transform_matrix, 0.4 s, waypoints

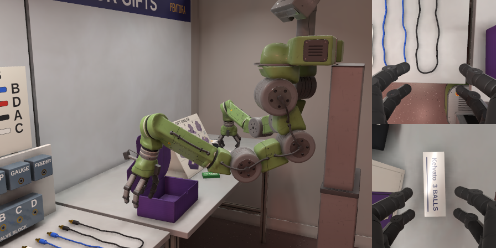R 512 -623 95, 7 -33 -94, -98 -21 0, 59, tips 18 -38 147, 18 38 146, -18 38 147, -18 -38 146. L 477 365 163, 26 1 -97, 0 -100 -1, 70, tips 19 43 147, 18 -42 147, -18 -43 147, -18 43 147. Base. Camera -164 1312 635, 43 -88 -20, -90 -44 0
right matrix: 0.200 -0.977 0.069 0.512 -0.920 -0.211 -0.331 -0.623 0.338 0.002 -0.941 0.095; gripper: 0.059; thumb: 0.018 -0.038 0.147; index: 0.018 0.038 0.146; middle: -0.018 0.038 0.147; ring: -0.018 -0.038 0.146
left matrix: 0.966 -0.002 0.258 0.477 -0.005 -1.000 0.009 0.365 0.258 -0.010 -0.966 0.163; gripper: 0.070; thumb: 0.019 0.043 0.147; index: 0.018 -0.042 0.147; middle: -0.018 -0.043 0.147; ring: -0.018 0.043 0.147
base: 0.000 0.000 0.000

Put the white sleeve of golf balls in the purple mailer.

right matrix: 0.199 -0.977 0.072 0.511 -0.918 -0.212 -0.335 -0.620 0.343 0.001 -0.940 0.099; gripper: 0.060; index: 0.018 0.039 0.147
left matrix: 0.966 -0.001 0.260 0.475 -0.003 -1.000 0.005 0.369 0.260 -0.006 -0.966 0.162; thumb: 0.019 0.044 0.146; index: 0.018 -0.043 0.147; middle: -0.018 -0.042 0.147; ring: -0.018 0.042 0.147
base: 0.011 -0.033 -0.002
